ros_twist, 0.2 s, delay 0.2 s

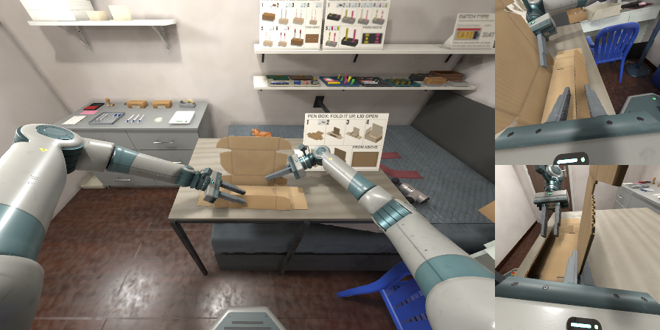R 678 -98 56, -7 88 -46, 98 -3 -20, 3. L 573 23 43, 1 -85 -53, -100 1 -2, 36. Base. Head 0 43. Camera 138 0 642, 73 0 -68, 0 -100 0

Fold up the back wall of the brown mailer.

right_twist: {linear: {x: 0.000, y: 0.000, z: 0.000}, angular: {x: 0.00, y: 0.00, z: 0.00}}
right_gripper: {position: 0.000}
left_twist: {linear: {x: 0.002, y: 0.002, z: -0.002}, angular: {x: 0.00, y: 0.00, z: 0.00}}
left_gripper: {position: 0.035}
cmd_vel: {linear: {x: 0.000, y: 0.000}, angular: {z: 0.00}}
head: {pan: 0.00, tilt: 0.00}
